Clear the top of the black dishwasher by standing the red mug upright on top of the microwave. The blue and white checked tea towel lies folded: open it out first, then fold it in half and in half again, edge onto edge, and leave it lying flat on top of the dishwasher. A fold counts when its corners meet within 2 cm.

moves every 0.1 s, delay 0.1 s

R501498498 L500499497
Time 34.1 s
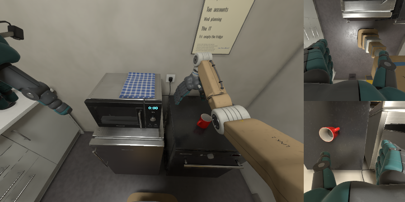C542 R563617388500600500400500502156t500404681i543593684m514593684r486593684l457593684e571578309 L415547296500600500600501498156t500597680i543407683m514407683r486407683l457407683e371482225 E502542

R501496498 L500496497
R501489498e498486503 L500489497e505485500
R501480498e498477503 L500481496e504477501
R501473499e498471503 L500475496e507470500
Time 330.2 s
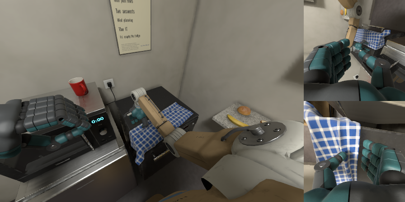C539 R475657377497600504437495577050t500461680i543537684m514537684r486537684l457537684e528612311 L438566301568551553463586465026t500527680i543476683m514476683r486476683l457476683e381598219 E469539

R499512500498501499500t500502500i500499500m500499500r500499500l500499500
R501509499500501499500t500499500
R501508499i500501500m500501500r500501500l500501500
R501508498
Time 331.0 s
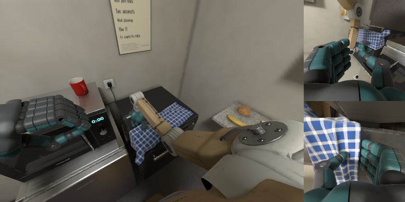C539 R474665378500600501439499579044t500464680i543533683m514533683r486533683l457533683e525611312 L438566301568551553463586465026t500527680i543476683m514476683r486476683l457476683e381598219 E469539

R500501502
R500501502t500503501i500496500m500496500r500496500l500496500
R500501501t500503501i500496500m500496500r500496500l500496500
Rt500503501i500496500m500496500r500496500l500496500
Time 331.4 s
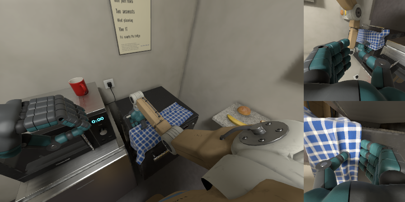C539 R473665378500600501439499579037t500467680i543529683m514529683r486529683l457529683e525610313 L438566301568551553463586465026t500527680i543476683m514476683r486476683l457476683e381598219 E469539

Rt500504500i500496500m500496500r500496500l500496500
R501502500t500504500i500496500m500496500r500496500l500496500
Rt500504500i500496500m500496500r500496500l500496500
Rt500504500i500496500m500496500r500496500l500496500
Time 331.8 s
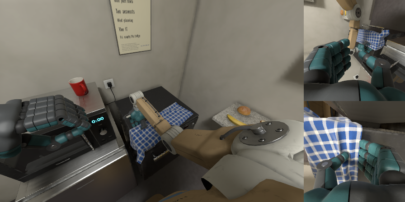C539 R473665379500600501439499579030t500469680i543524683m514524683r486524683l457524683e525609313 L438566301568551553463586465026t500527680i543476683m514476683r486476683l457476683e381598219 E469539

Rt500504500i500496500m500496500r500496500l500496500
Rt500504500i500496500m500496500r500496500l500496500
Ri500496500m500496500r500496500l500496500
Rt500504500i500496500m500496500r500496500l500496500
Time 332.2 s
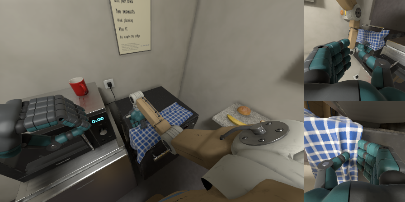C539 R473665379500600501439499579022t500472680i543520683m514520683r486520683l457520683e525609313 L438566301568551553463586465026t500527680i543476683m514476683r486476683l457476683e381598219 E469539

Rt500499500i500496500m500496500r500496500l500496500
Ri500496500m500496500r500496500l500496500
Ri500496500m500496500r500496500l500496500
Rt500499501i500496500m500496500r500496500l500496500
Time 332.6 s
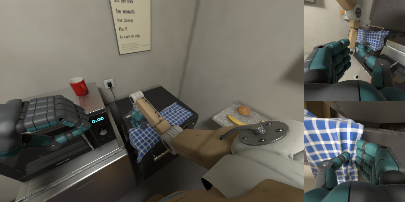C539 R473665379499600501439499579018t500472680i543516683m514516683r486516683l457516683e525609313 L438566301568551553463586465026t500527680i543476683m514476683r486476683l457476683e381598219 E469539

Rt500498501i500496500m500496500r500496500l500496500
Ri500495500m500495500r500495500l500495500
Ri500495500m500495500r500495500l500495500
Ri500495500m500495500r500495500l500495500
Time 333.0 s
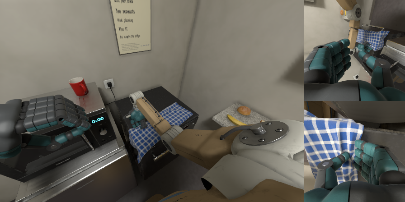C539 R473665379499600501439499579013t500472680i543511683m514511683r486511683l457511683e525609313 L438566301568551553463586465026t500527680i543476683m514476683r486476683l457476683e381598219 E469539

Ri500495500m500495500r500495500l500495500
Ri500495500m500495500r500495500l500495500
Rt500504499i500498499m500498499r500498499l500498499
Rt500513496i500496497m500496497r500496497l500496497
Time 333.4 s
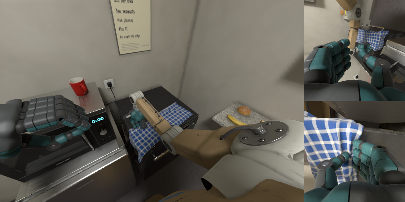C539 R473664379499600501439499579008t500471680i543505684m514505684r486505684l457505684e525609313 L438566301568551553463586465026t500527680i543476683m514476683r486476683l457476683e381598219 E469539

Rt500521492i500493496m500493496r500493496l500493496
R501501499t500520493i500493497m500493497r500493497l500493497
R500497500
R499495502i500495498m500494498r500494498l500495498
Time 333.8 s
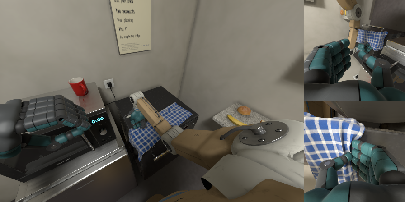C539 R473665379499600501439499579000t500481677i543502681m514503681r486503681l457502681e525610313 L438566301568551552463586465026t500527680i543476683m514476683r486476683l457476683e381598219 E469539

R498493504i500494498l500494498
R498492506
R498492507
R498493507t500513496
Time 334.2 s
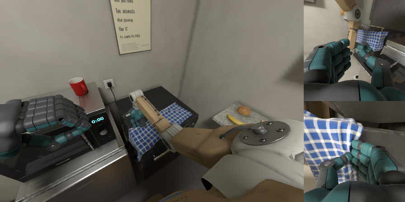C539 R472663381499600501439498579000t500482677i543502682m514502682r486502682l457502682e524608314 L438566301568551553463586465026t500527680i543476683m514476683r486476683l457476683e381598219 E469539

R500496504i500494498m500494498r500494498l500494498
R501498501t500513495
Rt500514494i500493497m500493497r500493497l500493497
hold
R501498499i500493497m500493497r500493497l500493497
